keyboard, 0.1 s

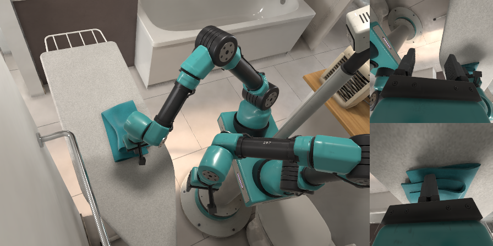R -2 1035 517, 0 100 0, -89 0 -45, 0. L 227 884 318, 0 100 0, -100 0 7, 66. Camera 1939, 16 83 53, 98 -19 0

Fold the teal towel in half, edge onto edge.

R> d2 r12 k2 l1
